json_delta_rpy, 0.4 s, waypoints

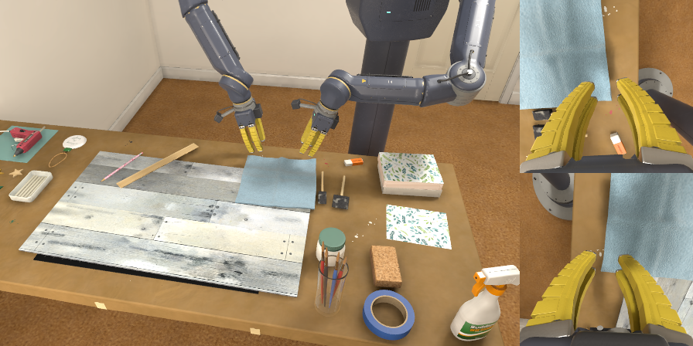R 248 -506 801, 7 25 -97, 96 -26 0, 35. L 291 -348 804, -9 -32 -94, -96 27 0, 35. Camera 1334 -637 1607, -76 10 -65, 14 99 -1

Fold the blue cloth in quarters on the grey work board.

{"right": {"position": {"x": 4.0, "y": 2.8, "z": -46.2}, "rotation": {"roll": 0.1, "pitch": 0.0, "yaw": -0.5}, "grip": 0.31}, "left": {"position": {"x": 4.3, "y": -1.6, "z": -48.0}, "rotation": {"roll": 0.3, "pitch": 0.1, "yaw": 0.1}, "grip": 0.31}}
